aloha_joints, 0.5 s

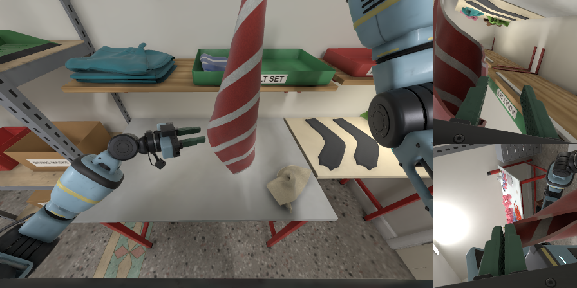R joints 121 14 -26 59 119 -98 -127, 533 -66 1345, -25 93 -27, 7 -26 -96, 3. L joints 62 35 -35 110 90 -39 -35, 548 56 985, 38 -92 -14, 92 38 0, 40. Torso joints 394. Base. Head 0 46. Camera 199 0 1299, 70 0 -72, 0 -100 0
[1.087, 0.619, -0.614, 1.915, 1.575, -0.684, -0.612, 0.37, 2.105, 0.243, -0.449, 1.024, 2.077, -1.706, -2.215, 0.03, 0.394, 0.000, 0.000, 0.000, 0.002, 0.799]

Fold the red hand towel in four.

[1.131, 0.567, -0.638, 1.891, 1.632, -0.746, -0.659, 0.37, 2.104, 0.242, -0.449, 1.025, 2.077, -1.705, -2.214, 0.05, 0.394, 0.000, 0.000, 0.000, 0.002, 0.800]
